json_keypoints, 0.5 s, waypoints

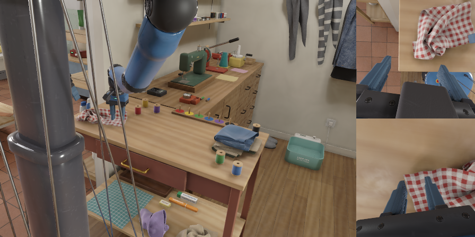R 440 243 863, 1 0 -100, -32 95 0, 36. L 350 451 959, 40 -6 -91, -14 -99 1, 94. Base. Camera -492 -530 1419, 82 40 -42, 46 -88 7
{"right": {"points": [439.0, 242.7, 982.5, 449.0, 216.3, 862.5, 430.9, 269.5, 862.5]}, "left": {"points": [301.9, 458.6, 1068.3, 342.0, 394.4, 959.1, 358.3, 507.2, 958.2]}, "base": [0.0, 0.0, 0.000]}

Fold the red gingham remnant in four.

{"right": {"points": [438.9, 246.2, 952.9, 448.8, 220.2, 832.8, 430.7, 273.5, 833.0]}, "left": {"points": [301.2, 459.1, 1068.2, 341.3, 394.9, 959.0, 357.5, 507.8, 958.2]}, "base": [0.1, 0.2, 0.000]}
